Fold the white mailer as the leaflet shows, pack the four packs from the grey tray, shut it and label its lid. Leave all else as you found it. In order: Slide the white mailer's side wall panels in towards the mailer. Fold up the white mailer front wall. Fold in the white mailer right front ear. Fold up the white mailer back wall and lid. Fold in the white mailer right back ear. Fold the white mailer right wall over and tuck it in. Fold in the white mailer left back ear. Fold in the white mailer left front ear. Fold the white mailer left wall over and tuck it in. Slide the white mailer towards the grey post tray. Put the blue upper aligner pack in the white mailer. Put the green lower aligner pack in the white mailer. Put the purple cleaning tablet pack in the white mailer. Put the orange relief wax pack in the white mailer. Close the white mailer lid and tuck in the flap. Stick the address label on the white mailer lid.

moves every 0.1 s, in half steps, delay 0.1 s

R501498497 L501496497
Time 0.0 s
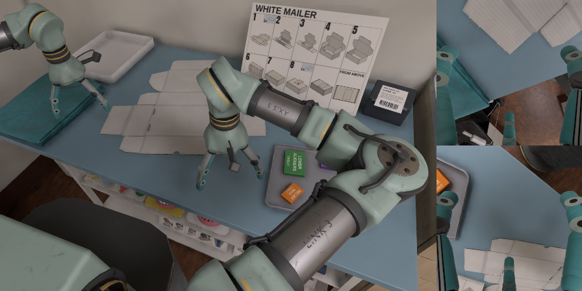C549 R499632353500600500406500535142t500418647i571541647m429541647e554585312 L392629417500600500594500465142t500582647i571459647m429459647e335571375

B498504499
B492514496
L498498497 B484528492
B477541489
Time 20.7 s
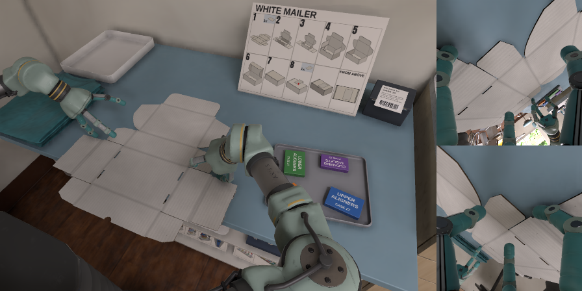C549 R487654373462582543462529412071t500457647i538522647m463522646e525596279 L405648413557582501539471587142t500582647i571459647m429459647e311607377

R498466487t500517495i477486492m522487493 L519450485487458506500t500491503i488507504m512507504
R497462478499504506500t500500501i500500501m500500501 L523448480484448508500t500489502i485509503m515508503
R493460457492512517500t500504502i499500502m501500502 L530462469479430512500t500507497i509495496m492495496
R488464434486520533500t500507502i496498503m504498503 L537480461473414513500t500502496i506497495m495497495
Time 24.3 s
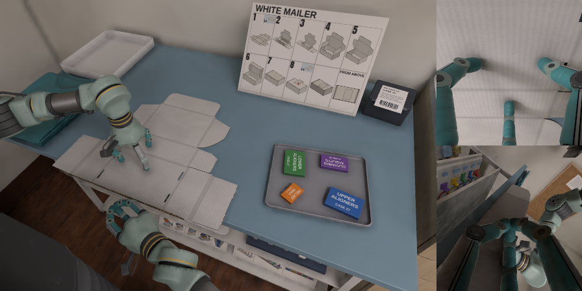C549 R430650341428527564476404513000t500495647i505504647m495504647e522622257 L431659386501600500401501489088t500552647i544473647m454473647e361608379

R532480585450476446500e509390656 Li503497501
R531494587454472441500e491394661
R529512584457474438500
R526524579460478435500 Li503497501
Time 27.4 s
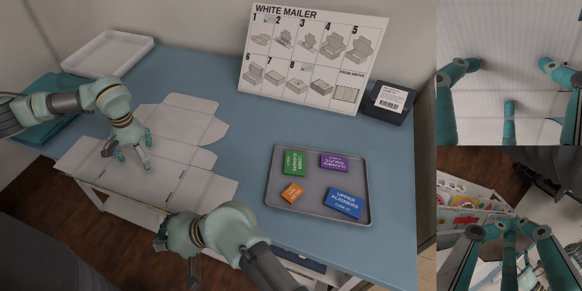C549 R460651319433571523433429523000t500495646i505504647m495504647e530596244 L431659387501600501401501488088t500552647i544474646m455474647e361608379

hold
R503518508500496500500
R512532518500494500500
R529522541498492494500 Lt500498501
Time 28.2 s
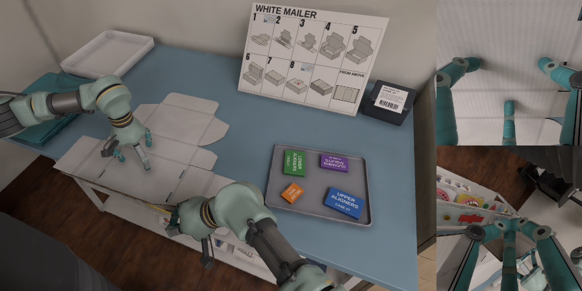C549 R467652331438576517426435520000t500495646i505504647m495504647e530597256 L431659387501600500401501488088t500552647i545474647m455474647e361607379

R475452612494490473500e476460650
R445460603494484473500
R419472589495478474500
R397486563497466481500
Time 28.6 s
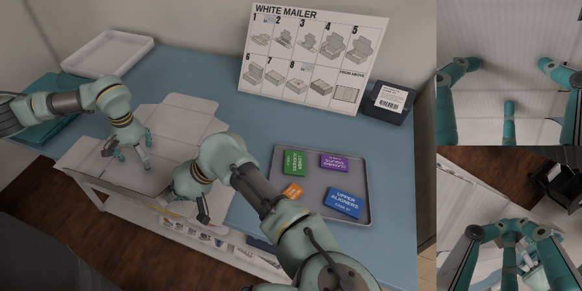C549 R464646345446584511418445517000t500495646i505504647m495504647e528592273 L431659387501600500401501488088t500552647i545474647m455474647e361607379

R389500539499458484500
R413504517499464491500
R446504505 Lt500498499
L495514492
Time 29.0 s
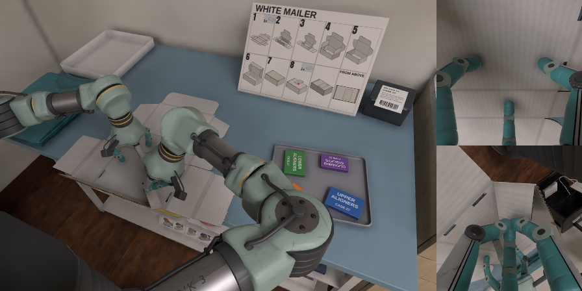C549 R449646352452588501412452502000t500495646i505504647m495504647e519590293 L431659387501600500401501488088t500552647i545474647m456474647e361607379

L495510492i506502501
L493506490
L493502490t500501501m503502500
R497498499
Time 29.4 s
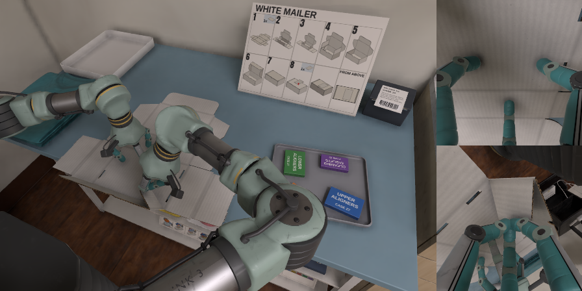C549 R448646351452588499412452500000t500495646i505504647m495504647e518590296 L431659386501600500401501488086t500550646i547475647m456475647e361608379

Lt500502500i503501500m501501500
Lt500501500
Li501501500m499500500
hold
Li500501500m499499500
Lm499499500
Li500501500m498499500
Li499501500
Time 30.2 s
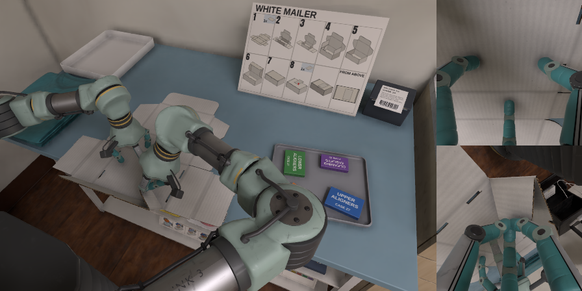C549 R448646352452588499412452500000t500495646i505504647m495504647e518590296 L431659386501600500401501488088t500552647i547474647m456475646e361607379

hold
R498498497 Li499501500m498499500
Li498501501m498498501
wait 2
R497498499 Li498501500
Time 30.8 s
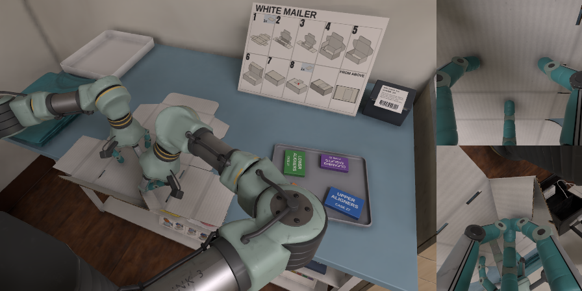C549 R448646351452588499412452500000t500495646i505504647m495504647e518590295 L431659386500600500401500488088t500552647i546474647m456475647e361607379

Lm498498500
Li497501500
L498502497501504502500
R509478492500508500500 L498502497501506502500i497501500m498497500
R530442476501524502500 L498502494500508500500m498497500
R539418479502522492500t500522485i472482475m527484476 L497502495500508500500i497502500
R532414498503504472500t500508493i486491488m513492489
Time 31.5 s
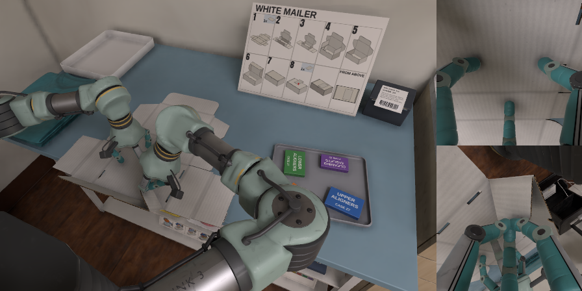C549 R450642350452588502412452505000t500495646i505504647m495504647e521586291 L431659385500600500400500491089t500552647i545473647m454474646e361607379

R504434528503482453500t500497499i501499497m500499498 L496478501499502498500
R471460555499470441500t500484500i514507499m487507500 L490438511495496496500i499502500m501499500
R442486572499470436500t500492501i507504501m494504501 L480412532486484485500i501501500
R417506578500476438500t500488501i512507501m489507501 L467414555474468474500i502499500m502502500
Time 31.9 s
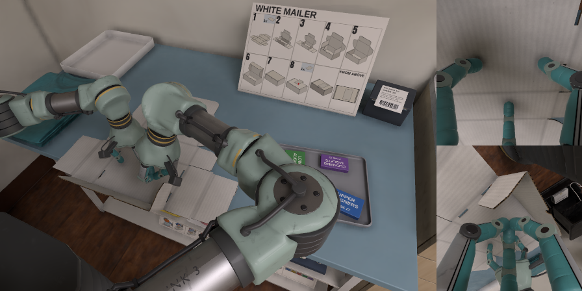C549 R453634352468595502405468500004t500489646i508505645m491504646e516576298 L431657385501600499400501491088t500552647i543475647m453472647e360606380

R418538568502484448500t500495500i505503500m495503500 L457440573464456464500m501502500
R433578551503490465500t500488500i511506500m489507500 L452466587457448456500
R458614530t500495500i505503500m495503500 L448482592456444455500i501499500
R478632514t500489500i510506500m490506500 L449488593453442454500
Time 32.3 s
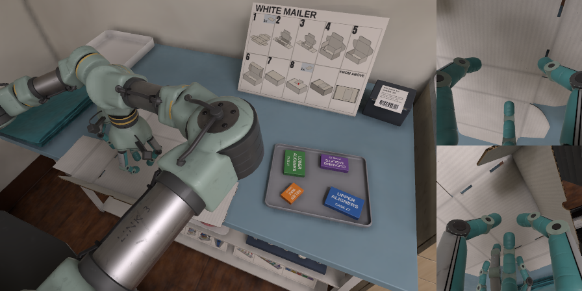C549 R441640364498600499401498489033t500474647i521512646m479512646e495571321 L425646396521596483407515468088t500552647i544475647m454474647e348607381

R492622503t500484500i514508500m485508500 L451490592453442454500
R499596498t500477500i520512500m479512500 L452490591455442453500
R499562496506500498500t500481500i518510500m482510500 L451490590455442453500t500501500i501499500
R498530494514500496500 L448492589455442453500
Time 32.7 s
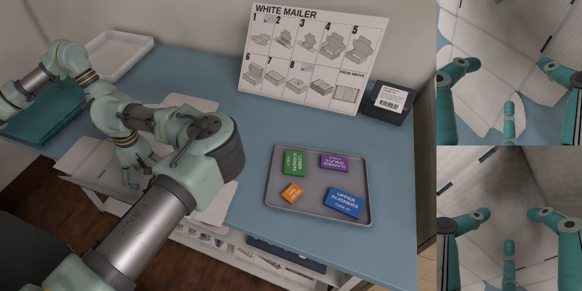C549 R440658366500600500401500489073t500454647i538522647m462522647e493583323 L419644410550582471426523437088t500552647i545474647m454474647e339615379

R499512491519500492500 L447492587455442453500i501500500
R499508491524500489500i506505501m496503500 L450496588453442454500
R499508491526500488500i507506502m496503500 L455506577453440454500
R499506491527500487500i509507502 L467526560453440454500
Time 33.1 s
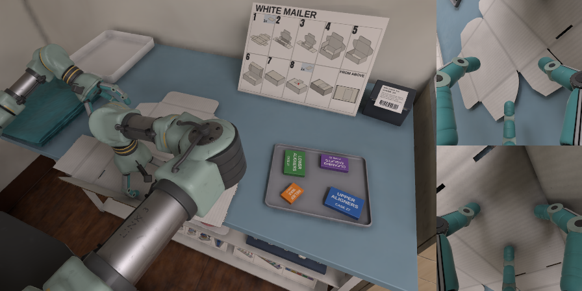C549 R439659366503600509401504489085t500447647i541523645m455525646e494582322 L412642424576559474455519413089t500553647i546474647m454474647e335620377

R499508491524502489500i509507503 L493534529461450463500
Ri510508503 L531526499476466475500e517574465
Ri511509503 L566508476488484486500e538554470
Ri512510503 L588498463497494495500e551540479
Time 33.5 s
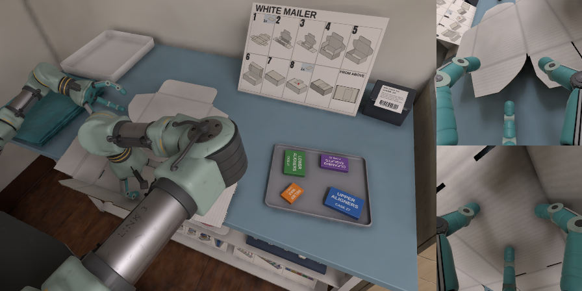C549 R439658365508598519401510490086t500447647i542522645m454527646e494581322 L411646429591539485481507402089t500553647i546474647m454474647e336631371

Rt500500499i513511502m497501501 L598492460
R502514496503500498500i513512502m498501501 L601492457
R502516496500500500500i514512501 L585492461
R503518498492500503500i515513501 L556494473
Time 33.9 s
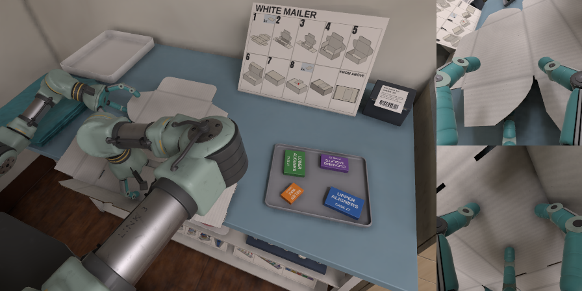C549 R439657365508598520401510490087t500447646i542523646m454527647e494581322 L426646424592538486482507402089t500553647i546474647m454474647e343635369

R503520501483502507500i516513500m498500500 L525484476504502499500
R504522502477502508500i516513500 L503460472513506498500e502512492
R504522502475502509500t500500501i515512500 L491448453526510495500e489524483
R503524501475500509500m496500501 L484446432539516494500m501500500e474534474
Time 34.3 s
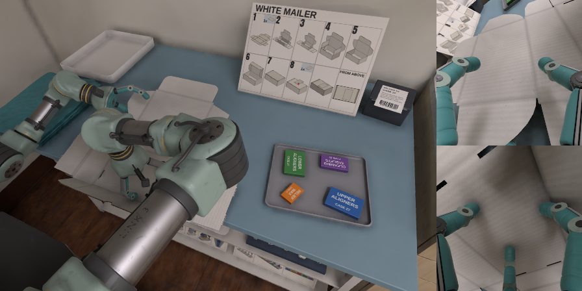C549 R439658366505599513401506489092t500447646i548528647m455527646e494582322 L430644421592538486482508402090t500553647i546474647m454474646e344637368

R503522498478500507500t500502501i507505499m498499501 L478462416552520495500t500498500i497502500m504502500e459540467
Rt500507500i493495500m507494500 L473480405559526495500t500493500i491505500m511506500
Rt500514499i482488499m516489498 L473498401567530497500t500492499i490506499m513508499
Rt500522497i472482497m525484495 L475516399572534496500t500493499i491505499m514509499
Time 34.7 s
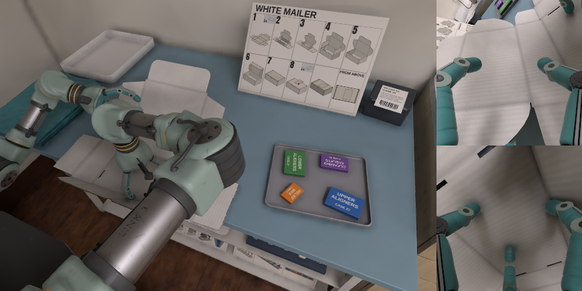C549 R439659366500600502401500489095t500447647i553532647m455527646e493583323 L427638411591539487474531409087t500550647i543476647m452472646e339642363

Rt500517498i474484498m520488497 L478528404577536497500t500502500i503498500m503503500
R503516498t500507499i479486498m503499500 L479542413579540496500
Rt500496501i495496500m491506503 L482550428579540496500t500502501i505497501m501502501
Rt500493502i502501501m487507503 L482554443580542495500m504503501
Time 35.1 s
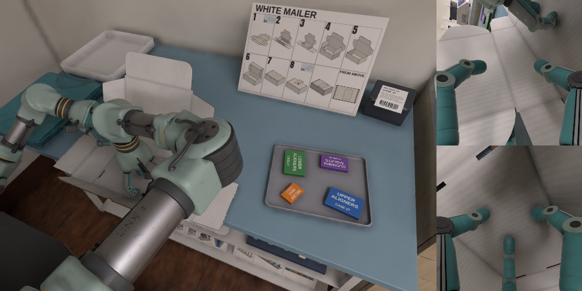C549 R439659366501600500401501489055t500462645i534520645m476514643e493583323 L423641397590542488461563433080t500547646i539478646m456474646e329648357

Rt500492502i505503502m488507503 L486548457567536497500t500499500m506504501
Rt500491501i506505501m488507502 L491532472547526498500m508504501
Rt500491501i507505502m489506502 L499516484m509504501
Rt500492501i507506502m489506502 Lm510504500
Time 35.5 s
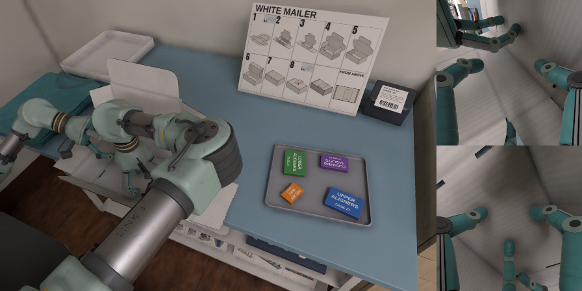C549 R439659366500600500401500489064t500458646i535519645m468519645e493583323 L420648390589544487454583468081t500547647i541476647m455475647e322651352

Ri508506502m489505502
Rt500494501m490505502 Lm510503499
Rt500494501
Ri508506502 Lm510503499
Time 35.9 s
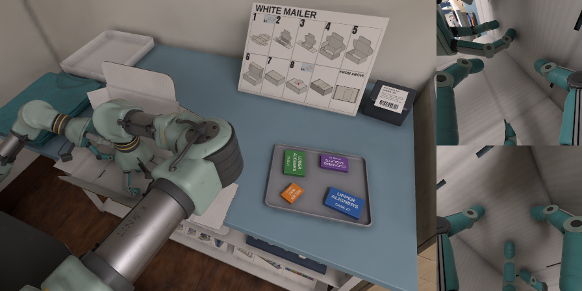C549 R439659366500600501401500488070t500454646i536520645m465521645e493583323 L419649390589545487454584472080t500547647i541476647m457476647e321651352

hold
Rm491505501
Lm510503499
Rt500495500 L504504495507504500500
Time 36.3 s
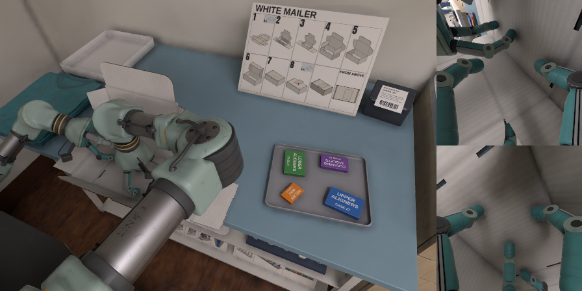C549 R439659366500600501401500489072t500453646i537520645m463522645e493583323 L419649390589545487454584472079t500547647i541476647m458477647e321651352

L505512497516508499500
L504522499523512499500m509502499
Rm493503501 L504528499523512499500
R503490493 L504530499520510501500
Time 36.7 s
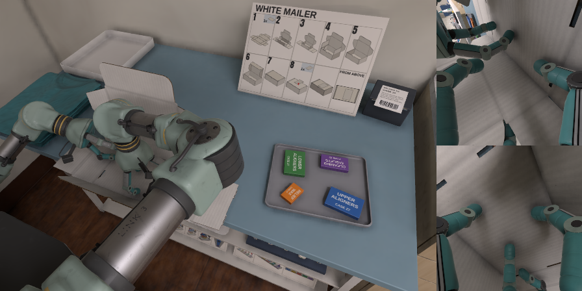C549 R439659366500600501401500488075t500450646i537520645m462523645e493583323 L419651390589544487454586480075t500543646i541476647m460476646e321651352

R504448492i508505502 Lt500506501
R507402493t500500501m495502501 L504520499508504502500t500511501m507503499
R508362497i503502500 Lt500513501
R521360491502500503500t500505500i496498500m505497500 Lt500516501m506503499
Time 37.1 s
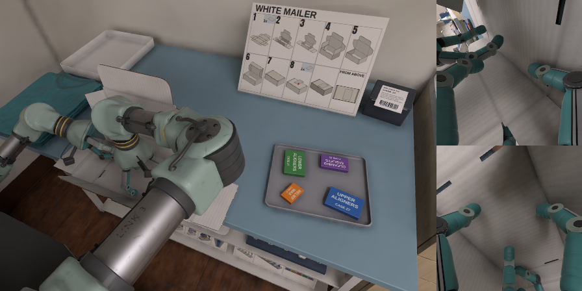C549 R440654365500600500401500489086t500448646i543525647m456525646e494580323 L420652390588546488453587486071t500538645i541476647m461476646e320650352

R547376484504500514500m505498500 Lt500518502
R582410472508500523500t500512500i490494500m511494500 Lt500520502m505503500
R615446463513500534500t500512500i490494500m510494500 Lt500521501
R636476456516500539500t500512500i490494500m510494500 Lt500523501
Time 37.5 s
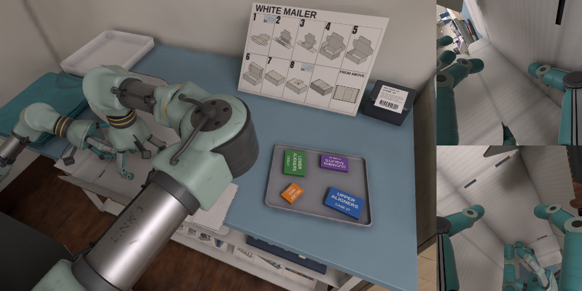C549 R445635364495600503401496489074t500455647i539523647m461523647e500567316 L419652390588546487453587486071t500538646i541476647m461477646e321650352

R646492452519500543500t500512500i489494500m510494500 Lt500525501m505502500
R649504457520500545500t500512500i489494500m510494500 Lt500527501
R648518467520498549500t500512500i489494500m510494500 Lt500528500
R643538488523498554500t500513500i489493500m511494500 Lt500530500m504501500
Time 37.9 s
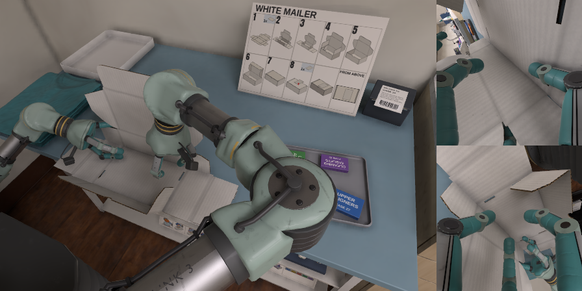C549 R468632357471595512405473487039t500474647i524514647m475514647e523580287 L420652390588545487453587486072t500539645i541476647m460478647e320650352

R632562511525498560500t500513500i489493500m511494500 Lt500531500
R617578540527500559500t500506500i495497500m505497500 Lt500533499
R602582567525500553500t500506500i494497500m505497500 Lt500534499
R582572592521502543500t500506500i494497500m505497500 L503522501t500535499m504499500
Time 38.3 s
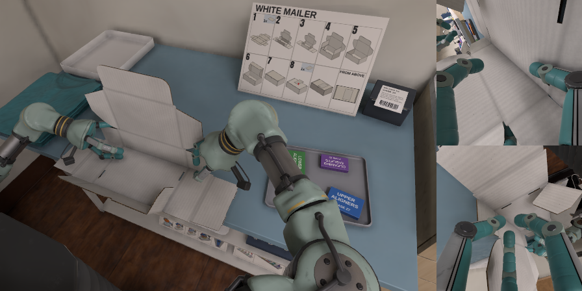C549 R485639358447582521416450482015t500486647i514508647m485509647e527592276 L420651390589545487454588486072t500540645i541476647m460478647e320650352

R561556608515500531500 Lt500536498m504498499
R530542612512500521500t500506499i494496499m505497499e431554622 Lt500537498m503498499
R478528601508500512500i494496499m505497499e433550609 Lt500538498m503497499
R436520571504502507500t500503500m505497500 Lt500538498
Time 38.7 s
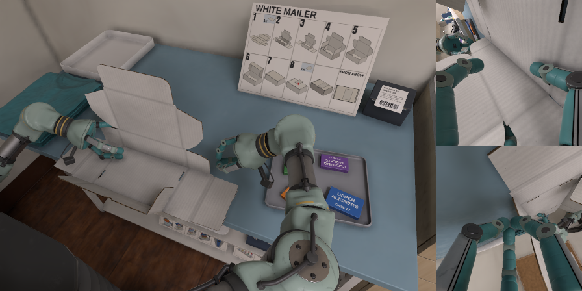C549 R496648373431567529427435477003t500493647i508505647m490506647e520603287 L420651390589544487454588486073t500541645i541476647m460479646e320651352

R424508512501508502500t500503500 Lt500539498
R434500455500514500500t500503499i496497498m502499499 Lt500540497m504496500
R440496415500522500500t500510495i486492492m511493493
R433496405499526498500t500517490i478487485m520488486 Lt500541497
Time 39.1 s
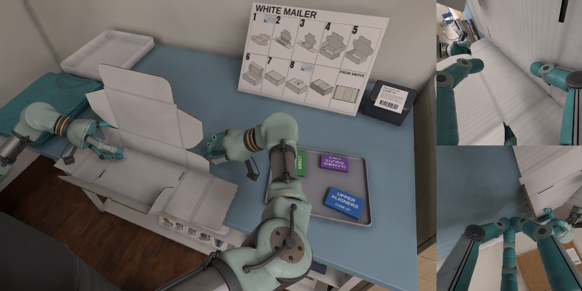C549 R487651379430564532429434478000t500493648i507504648m492504648e517609290 L420651390589544487454588485074t500541645i541476647m459478646e321651352

R413498418498532497500t500526481i468481471m530482473 Lt500542497m503496500
R394500440495536492500m530483473 Lm503495500
R384506473491540489500t500526482i469481471m530483473 Lt500543496
R384508502488544486500
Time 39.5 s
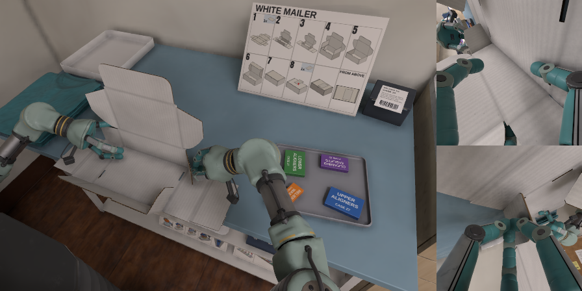C549 R474651365440567542423436493000t500495646i505504647m494504646e524609272 L420651390589544487454588486074t500541645i541476647m459478646e321651352

R393510537486548485500 Lm503495500
R406512561486548485500 Lt500543496
R436508559491538489500
R465500537
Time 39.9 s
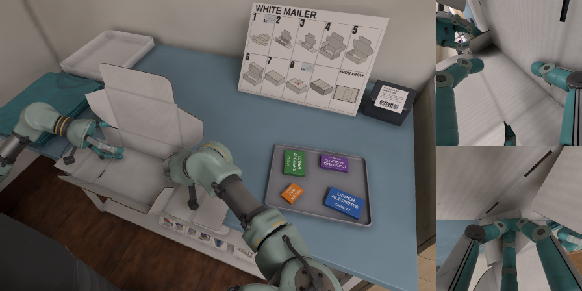C549 R459654370456575550420443516000t500495646i505504647m494504646e521608283 L420651390589544487454588486075t500542645i541476647m459476647e321651352

R495478496500504500500
R515448461504490502500
R525418443505488504500
R529396438
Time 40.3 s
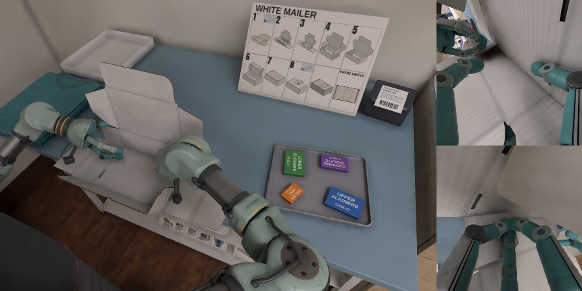C549 R457652372460576551420444520000t500495646i505504647m494504646e521607284 L420651390589544487454588485075t500542645i541476647m459476647e321651352

R541406428
R560432413
R576462397
R586482386499500506500
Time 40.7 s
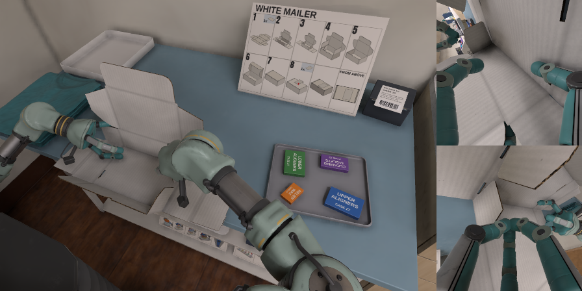C549 R462638361457574551420442516000t500495646i505504647m494504646e527598273 L420651390589544487454588485075t500542645i541476647m459476647e321651352

R582504381499506520500
R573522378500512536500
R557540379499520553500 Lm503497500
R544550385501526564500
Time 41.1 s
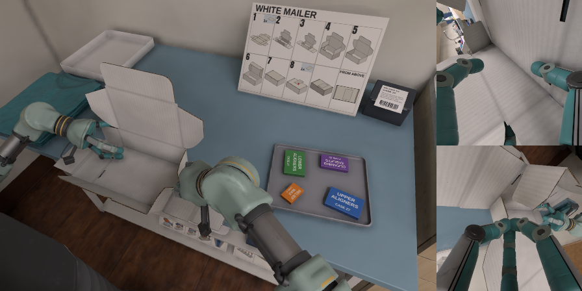C549 R475637343453571552425437518000t500495646i505504647m494504646e530595249 L420651390589544487454588486075t500542645i541476647m459476647e321651352

R531546413501524557500
R524538441503520541500
R516528466504514528500
R511522476504510521500
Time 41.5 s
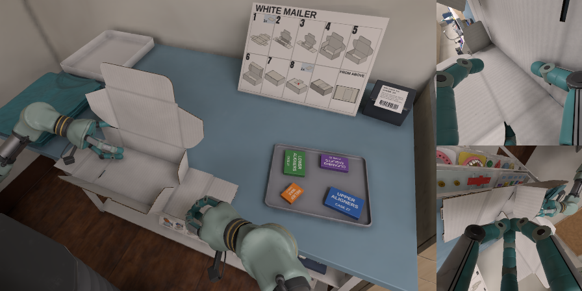C549 R480643328440555559450417526000t500495646i505504647m494504646e528593227 L420651390589544487454588486075t500542645i541476647m459476647e321651352

R508520480505508518500
R508520480505508518500
R507520481505508518500
R507520481505508518500e492512481
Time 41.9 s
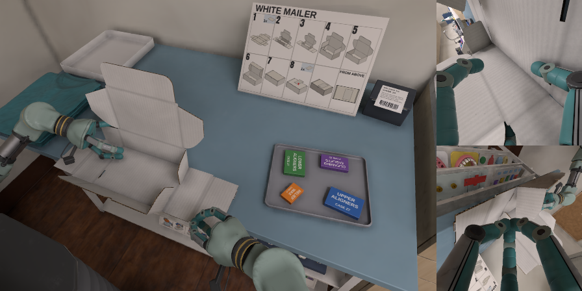C549 R482647325438546563460412526000t500495646i505504647m494504646e527593223 L420651390589544487454588486075t500542645i541476647m459476647e321650352

R501518487505506516500e491528482
R498516494506504513500e488544482
R498514497505504511500e483556478 Lm503498500
R506516494505506508500e477562469
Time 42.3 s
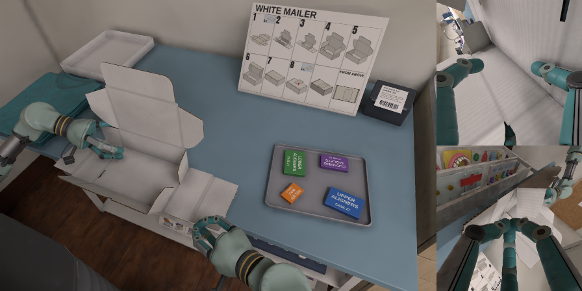C549 R482649323436539566469408524000t500495646i505504647m494504646e526596221 L420651390589544487454588486075t500542645i541476647m459476647e321651352

R512516490504508507500e476554468
R512516490504508507500
R510514493506508506500
R507512496507506507500
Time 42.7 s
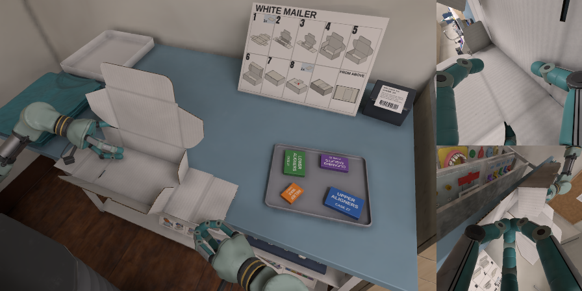C549 R483652322437534569474406523000t500495646i505504647m494504646e523604216 L420651390589544487454588486075t500542645i541476647m459476647e321651352

R505512497507504507500
R503512498507504507500 Lm504497500
R503514498505504508500e481540486 Lm504497499
R505514497504506507500e478542485
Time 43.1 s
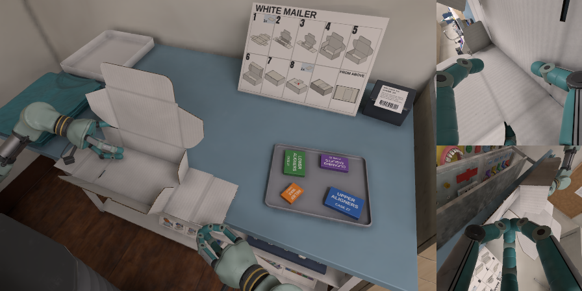C549 R485654321438529572478404520000t500495646i505504647m494504646e521608214 L420651390589544487454588486075t500542645i541476647m459476647e321651352

R505514497505506508500
R505514497506506506500
R505514497507504507500
R505518497508506509500
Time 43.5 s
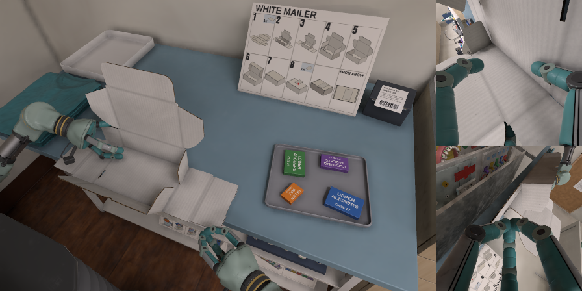C549 R486656321439525575483403518000t500495646i505504647m494504646e517615212 L420651390589544487454588486075t500542645i541476647m459476646e321650352

R514538500518512517500
R524564503531520525500e383670486
R521574525534522526500e360698513
R509562561526518521500e372680553 Lm504497500
